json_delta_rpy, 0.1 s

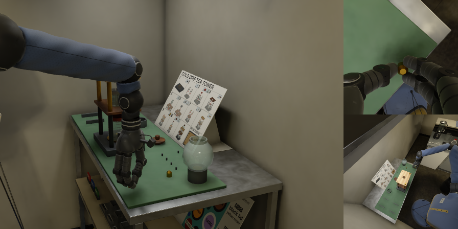R 642 -479 58, -2 -3 -100, -72 -70 3, 6, tips 0 -16 177, 15 13 178, -15 13 178. Base. Camera 482 -1605 643, 24 92 -31, 97 -25 1

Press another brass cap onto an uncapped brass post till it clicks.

{"arm": {"position": {"x": 0.1, "y": 0.1, "z": 1.4}, "grip": 0.00}}
